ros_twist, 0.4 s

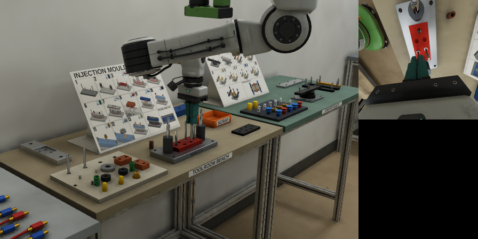R 728 -144 114, 0 0 -100, 100 -1 0, 6. Base. Camera -195 997 570, 62 -72 -30, -75 -66 2

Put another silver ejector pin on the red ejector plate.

twist: {linear: {x: 0.001, y: -0.003, z: -0.017}, angular: {x: 0.00, y: 0.00, z: 0.00}}
gripper: {position: 0.000}
cmd_vel: {linear: {x: 0.000, y: 0.000}, angular: {z: 0.000}}
